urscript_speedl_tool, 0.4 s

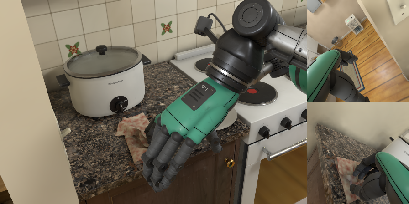R -27 636 740, -35 93 7, -92 -36 17, 18, tips 15 30 125, 21 62 125, 4 63 125, -12 63 122, -27 65 109. L 27 337 354, 0 100 0, 90 0 44, 96, tips 15 12 123, 21 -106 124, 4 -106 125, -13 -107 122, -28 -104 102. Camera 669, -3 54 84, 100 6 0

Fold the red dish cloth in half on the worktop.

speedl(in_tool([-0.002, -0.014, -0.008, 0.60, 0.00, 0.01]), a=5) # right
rq_move(172) # right
set_thumb([0.000, -0.011, 0.000]) # right
set_index([0.000, 0.013, 0.000]) # right
set_middle([0.000, 0.013, 0.000]) # right
set_ring([0.000, 0.013, 0.000]) # right
set_little([0.000, 0.013, 0.000]) # right
speedl(in_tool([0.000, 0.000, 0.000, 0.00, 0.00, 0.00]), a=5) # left
rq_move(0) # left
set_thumb([0.000, 0.000, 0.000]) # left
set_index([0.000, 0.000, 0.000]) # left
set_middle([0.000, 0.000, 0.000]) # left
set_ring([0.000, 0.000, 0.000]) # left
set_little([0.000, 0.000, 0.000]) # left
